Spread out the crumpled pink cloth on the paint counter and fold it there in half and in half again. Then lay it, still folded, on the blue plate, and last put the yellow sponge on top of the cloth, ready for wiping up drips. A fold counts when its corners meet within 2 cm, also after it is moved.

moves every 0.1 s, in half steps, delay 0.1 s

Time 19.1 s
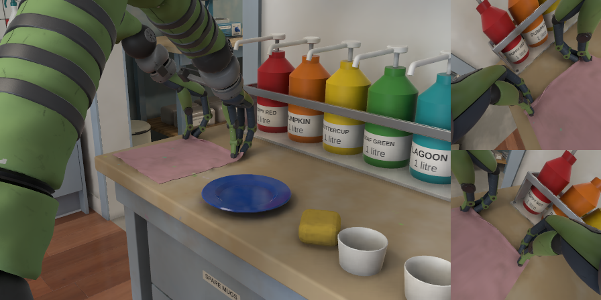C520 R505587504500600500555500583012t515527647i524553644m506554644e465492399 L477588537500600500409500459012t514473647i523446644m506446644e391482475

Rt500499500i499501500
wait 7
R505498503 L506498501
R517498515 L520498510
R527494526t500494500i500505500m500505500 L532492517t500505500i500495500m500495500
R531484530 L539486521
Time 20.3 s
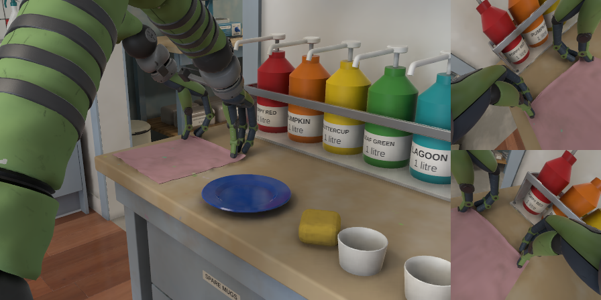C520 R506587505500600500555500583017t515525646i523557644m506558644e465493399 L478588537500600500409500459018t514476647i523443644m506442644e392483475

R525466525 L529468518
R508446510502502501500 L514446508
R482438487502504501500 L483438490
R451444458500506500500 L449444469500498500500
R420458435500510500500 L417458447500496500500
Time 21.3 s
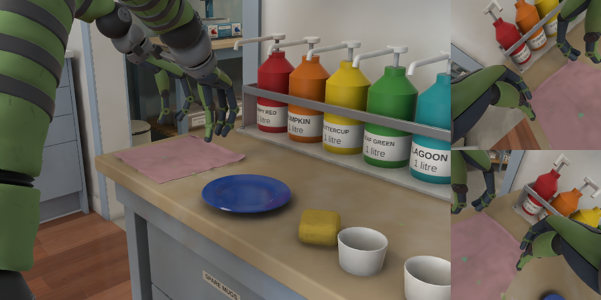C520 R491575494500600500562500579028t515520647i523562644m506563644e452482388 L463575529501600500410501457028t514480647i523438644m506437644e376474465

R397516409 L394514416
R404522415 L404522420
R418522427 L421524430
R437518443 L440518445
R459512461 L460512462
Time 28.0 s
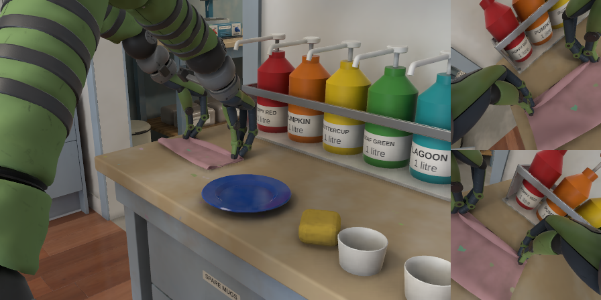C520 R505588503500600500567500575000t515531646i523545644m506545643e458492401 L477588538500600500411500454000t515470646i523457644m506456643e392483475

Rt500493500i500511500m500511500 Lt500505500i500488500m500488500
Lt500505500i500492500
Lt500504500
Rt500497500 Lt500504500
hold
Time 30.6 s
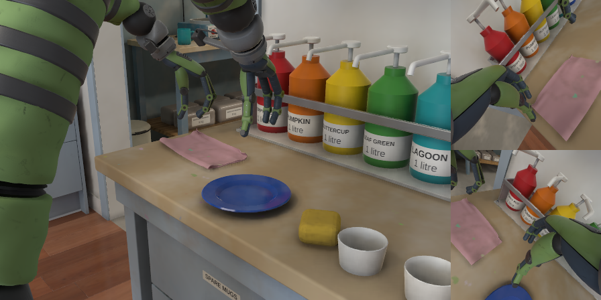C520 R515566479501600500553499584085t515491643i523591644m506591643e470476373 L476576542500600500401500489032t515482647i523436644m506436644e386486482

R539486353500482500500 L472498492498550499500
R540492354500484500500 L478500494498550499500
R541494352500484500500 L482504491500550500500e510524525
R540496354499484502500 L485506491500550500500
R540496354499484502500 L485506491500550500500
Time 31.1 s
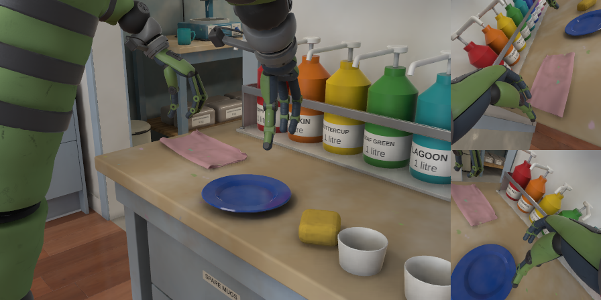C520 R523563451501600500543499590085t515491643i523591644m506591643e478471345 L470576541500600500403500524032t515482647i523436644m506436644e383490487

R540496358499484502500 L485508491500550500500
R538496366500486500500 L486508492500550500500
R533496384500488500500 L485510491500550500500
R526496408498490499500 L487510490500550500500
R517496438 L486510492500548500500
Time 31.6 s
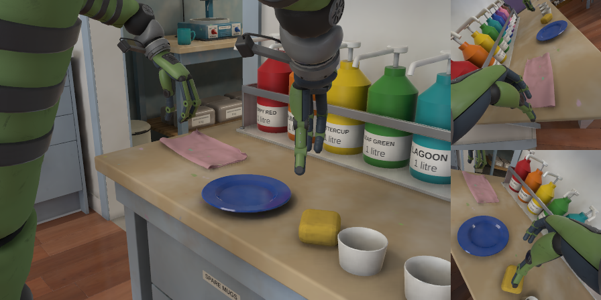C520 R531562423501600501534499594085t515491643i523591644m506591643e478471323 L468578540500600500417500555032t515482647i523436644m506436644e386495492

L486510492499544502500
R503498483499498502500 L488508493499538502500
R501498494 L490506494500528500500
L493502496500518500500
L497500498500510500500
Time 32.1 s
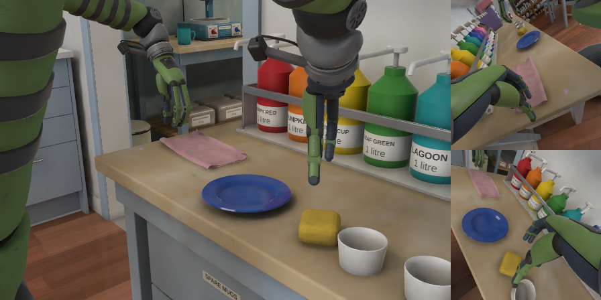C520 R533562416500600500531500595085t515491643i523591644m506591643e477471319 L465580538500600500436500577032t515482647i523436644m506436644e389499496

hold
L499498497
hold
hold
hold
R493500519501502498500t500503500i500497500m500497500 L503498499500494500500t500497500i500503500m500503500
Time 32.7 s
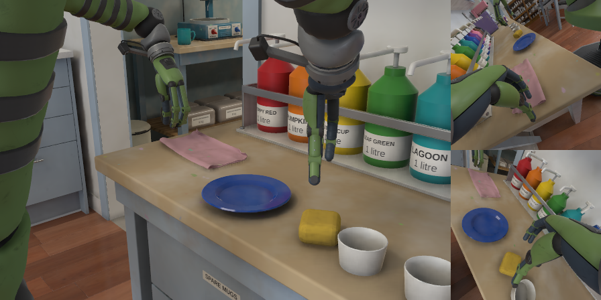C520 R533562416500600500531500595085t515491643i523591644m506591643e477471319 L465580538500600500440500580032t515482647i523436644m506436644e389500496

R487502541501506498500t500508501i500491500m500492500 L507498500502486501500t500495500i500505500m500505500
R477506575500510500500t500512502i500488500m500488500 L512498500501474503500t500495500i500505500m500505500
R471508602500516500500t500512502i500488500m500488500 L516498500501464503500t500498500i500501500m500501500
R461510624500518500500t500512501i500488500m500488500 L520500503501456503500t500498500i500501500m500501500
R459510636501520498500t500512501i500488500m500488500 L521498504501452503500t500498500i500501500
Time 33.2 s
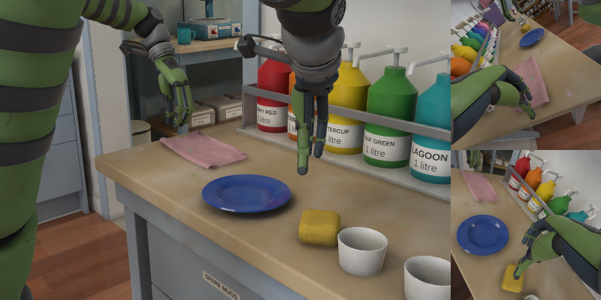C520 R530563428500600499536500593057t515505646i523576644m506577644e479471325 L467580538499600500429499570022t515478647i523440644m506440644e389499495

R457512640501520498500t500512501i500488500m500488500e490502628 L522498502501450503500
R456512642501520498500t500511500i500489500m500489500e478504636 L524498503502450504500t500499500
R456512642501520498500t500502500i500499500m499500500 L524498503502450504500t500501500
R457514643501522498500t500501500i500499500m500499500 L524498503502450504500
R458520641500520500500t500501500i500499500m500499500 L525496501501448503500
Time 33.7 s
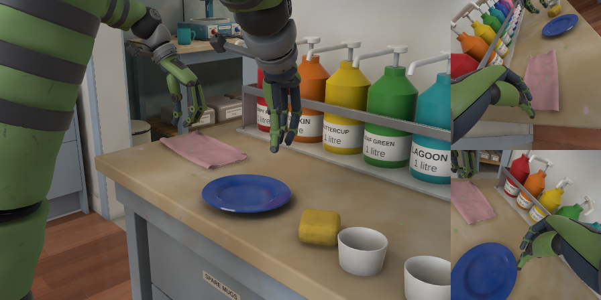C520 R522566456500600499549501587029t515520647i523563644m506564644e477471350 L472581539496600500409496542020t515476647i523441644m506441644e388495491

R459526639499520502500t500503500 L525498501501448503500
R460534638495518504500t500502500i500498500m500498500 L525496501502448504500
R462542639494516506500t500502500 L524498503502450504500
R463548637492516505500i500499500 L524498503502450504500
R463550632492516505500 L524498503502450504500
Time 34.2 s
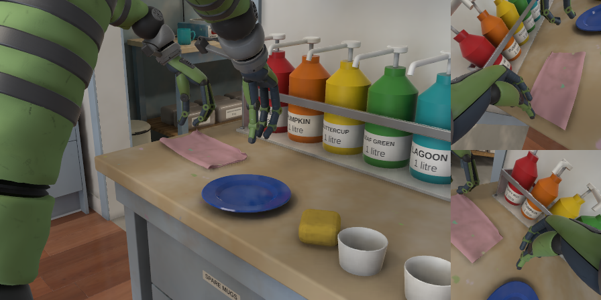C520 R514572484498600496560505580024t515522647i523560644m506561644e471479378 L477581540493600498401494508020t515477647i523441644m506441644e390490486

R467550618494514506500i500499500m500499500 L525496501502450504500
R473548598494512506500 L525496501502450504500
R482536564m500499500 L523498500502448504500
L523500500502450504500
L519504500501454503500
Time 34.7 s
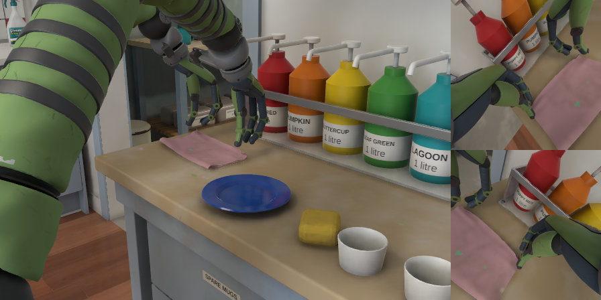C520 R508582505493599491566511574022t515523647i523559644m506560644e468495401 L481581541491600496404491473020t515477647i523441644m506441644e395487480

R499502502 L517510499501462503500
R499518502 L512526500501474503500
R499536502 L509540501
R500542500 L504544500
R501536498t500503500i500497500m500497500 L504536498t500497500i500503500m500503500
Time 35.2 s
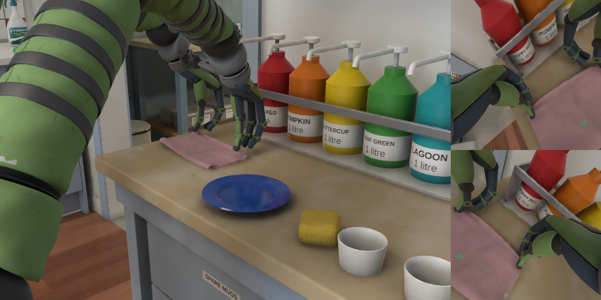C520 R508585506493599492566511574022t515523647i523559644m506560644e467497403 L484586542491599494412489454020t515477647i523441644m506441644e402487476

R499522497t500505500i500495500m500495500 L498520496t500495500i500505500m500505500
R499510494t500505500i500495500m500495500 L496508495i500505500m500505500
R497504493t500505500i500495500m500495500 L493504493t500495500i500505500m500505500
R497504493t500505500i500495500m500495500 L493504493t500495500i500505500m500505500
R497504493t500505500i500495500m500495500 L493504493t500495500i500505500m500505500
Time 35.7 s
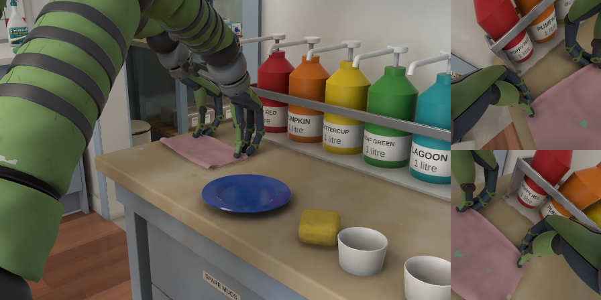C520 R508589506493599492566511574012t515526646i523552644m506553644e467498404 L484589541491599495412489453010t514473646i523448644m506448644e403488477

R497504493t500505500i500495500m500495500 L491504495t501495500i500505500m500505500
R497504493t500505500i500495500m500495500 L491504495t501495500i500506500m500505500
R497504493i500494500m500495500 L491504495i500506500m500505500
Rt500505500i500494500m500495500 Lt501495500i500506500m500505500
Ri499495500m500495500
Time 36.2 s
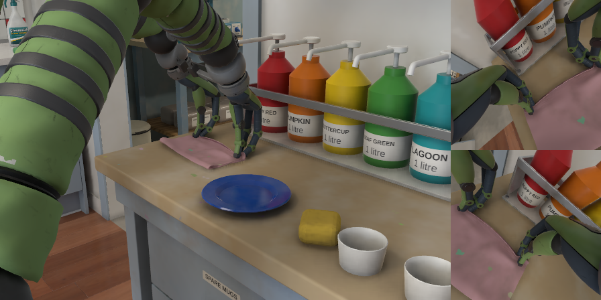C520 R507589505493599492566511574001t515529646i524545644m506545644e467498404 L483589541491599495412489453000t515468646i524456645m506456644e402487476

L496504495t500495499m500503499
Rt500503500i499497498m500499499
Ri499497498 Lt500499500m500501500
Lt501498500i498503498m500502499
hold
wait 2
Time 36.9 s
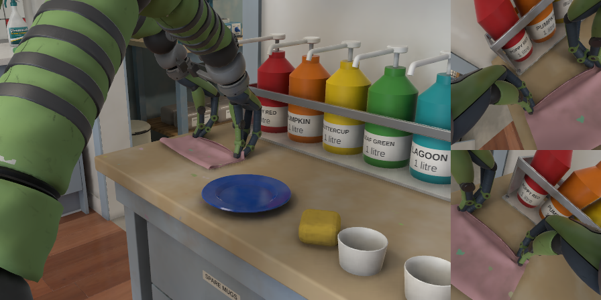C520 R507589505493599492566511574000t515529646i524543645m506543644e467498404 L482589540491599495412489453000t514467646i523458644m506459644e402487476

R497488493 L494488494
R492472490 L491472492
R485460486 L484460488
R480456483 L482456484t500498500
R483468485 L483466485
hold
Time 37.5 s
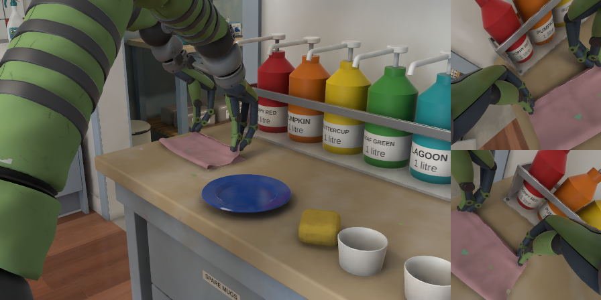C520 R505583503493599492566511574000t515529646i524543645m506543644e465495401 L480583539491599495412489454000t515468646i523458644m506459644e399484474

hold
hold
Li500499499m500498500
hold
L502498497m500498500
L505498499498498503500t500501500i500496500m500495500e521506496
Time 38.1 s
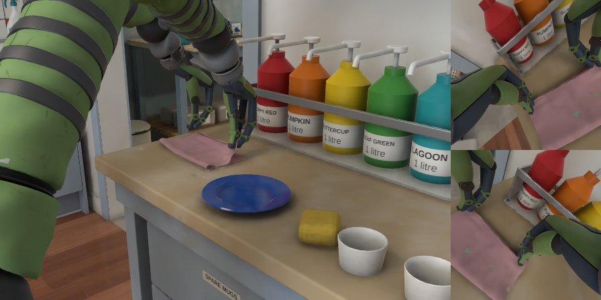C520 R504582503493599492566511574000t515529646i524543645m506543644e465493400 L479582538491599494412489454000t515467646i523456644m506457644e398483473

L511498502498498508500t500507500i500489500m500489500
L516498508494500513500t500511501i501486500m500485500
L520500510493500515500t500510501i500488500
L520500510492500516500t500506500
L519502507493500515500
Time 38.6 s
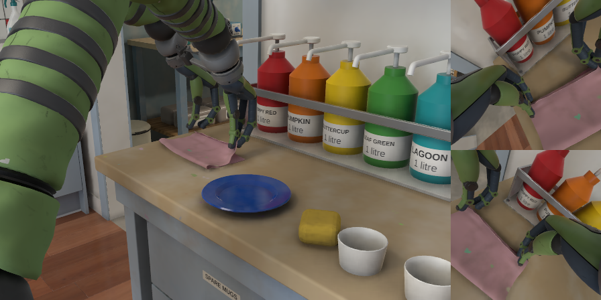C520 R504582503493599492566511574000t515529646i524543645m506543644e465493400 L481582539485599492413483453019t515476647i524442644m506442644e403485473

L511504505
L506512501
L500520500
L501526498
L499526497
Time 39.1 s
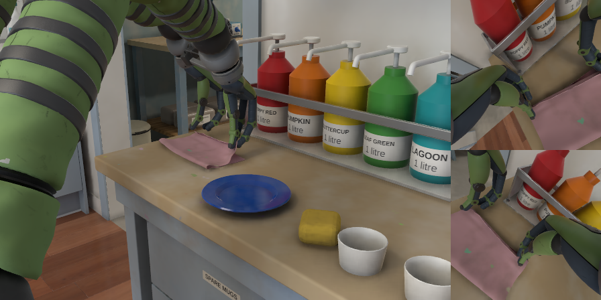C520 R504582503493599492566511574000t515529646i524543645m506543644e465493400 L483584541479597489414476454023t515478647i523440644m506440644e409489475

L499522497
L499514497
L499508497t500497500i500503500m500503500
L498504496t500495500i500505500m500505500
L496504495t500495500m500505500
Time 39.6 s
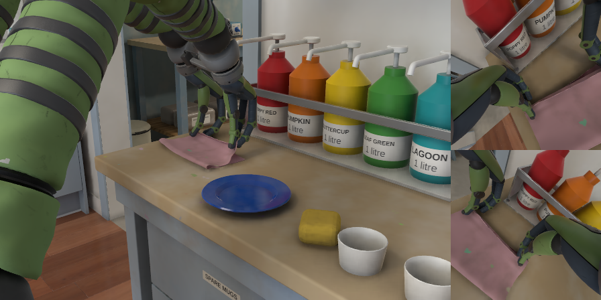C520 R504582503493599492566511574000t515529646i524543645m506543644e465493400 L483588541479597489414476454022t515477647i523441644m506441644e410490476

L494502494t500495500i500504501m500506500
L493502493t500496500i500504501m500505500
L491502492t500496500i500504501m500506500
L491502492t500496499i500505500m500506499
L490502494i500505500m500506499
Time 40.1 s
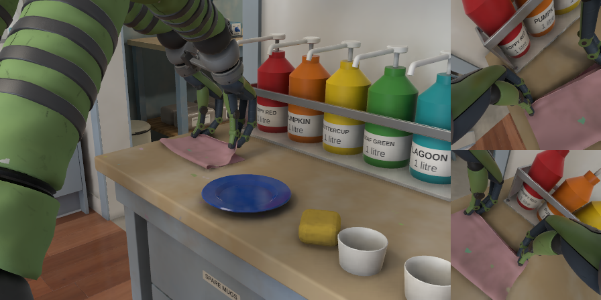C520 R504582503493599492566511574000t515529646i524543645m506543644e465493400 L482589540479597489414476454006t515470647i523450644m506450644e409490475

L491502495t500496499i500505500m500506500
L491502495t500499500i500505500
L491502495i500505500m499506499
L493502493t500497500i499501499m499503498
Li499500499
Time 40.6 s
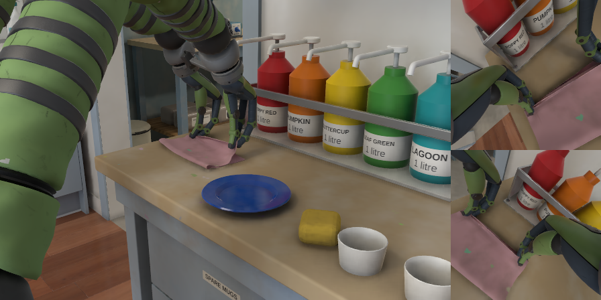C520 R504582503493599492566511574000t515529646i524543645m506543644e465493400 L481589539479597489414476454000t515470646i524456644m506455645e408489475

hold
hold
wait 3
L496486495
L494472491501500498500
L487460487505498491500
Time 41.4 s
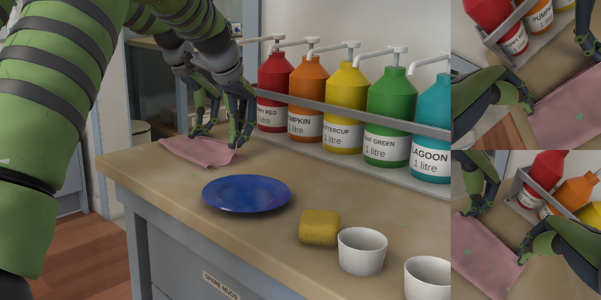C520 R504582503493599492566511574000t515529646i524543645m506543644e465493400 L481589539479597489414476454000t515469646i523455644m506455644e408489475

L480458483510498483500
L480462483511500481500
L482472484510500483500
L488482488
hold
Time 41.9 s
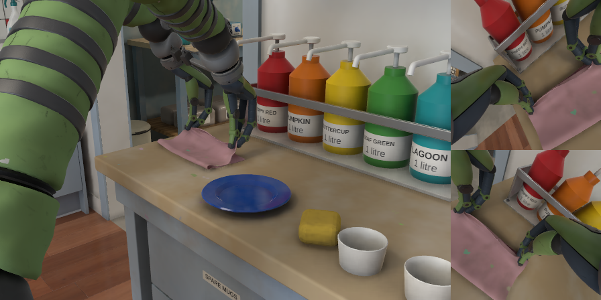C520 R504582503493599492566511574000t515529646i524543645m506543644e465493400 L478582537488599494413486453000t515468646i523455644m506456644e399483471

hold
hold
hold
R492490490 L491492492
R483482485 L483488485
R476478478 L473484479
